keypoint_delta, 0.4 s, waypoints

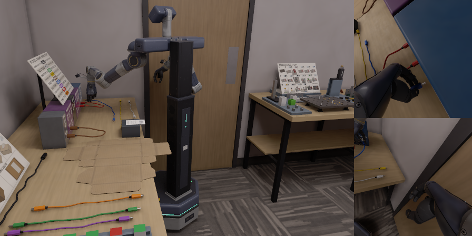R -154 494 2236, -13 98 -16, -79 -1 61, 29, tips 15 25 125, 24 68 125, 6 69 125, -10 40 66, -22 39 59. L -693 611 2033, -20 90 39, -23 -43 87, 9, tips 14 -33 125, 23 -57 125, 6 -58 126, -10 -43 56, -22 -42 51. Base. Camera 667, 1 35 94, 100 -2 0

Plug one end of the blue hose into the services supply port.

R500500500497500503504500497t500500500i500499500m500500500r500500500l500500500 L495500499502504492498496508t503476491i498511496m499511496r500500500l501500500 B500500500
